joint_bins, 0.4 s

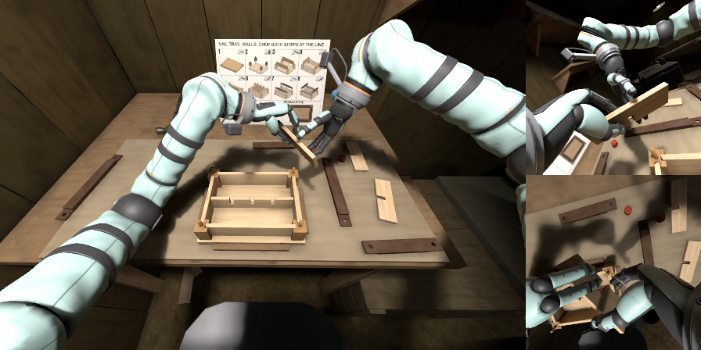R joints 85 58 -54 94 153 -112 155, 465 -90 190, -45 79 -42, 21 -37 -91, 60, tips 13 3 105, 20 75 105, 6 75 105. L joints 62 19 -20 97 98 -86 26, 499 -64 183, -12 -52 -85, -45 79 -42, 4, tips 12 -30 105, 21 -46 105, 4 -47 105. Torso joints 224. Base. Head 1 42. Camera 154 0 462, 63 1 -77, 1 -100 0

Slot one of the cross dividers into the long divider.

132 135 128 116 138 116 118 190 128 128 128 128 128 128 128 128 128 128 128 128 128 128 128 128 0 128 128 128 128 128 128 128 128 128 128 128 128 128 128 128
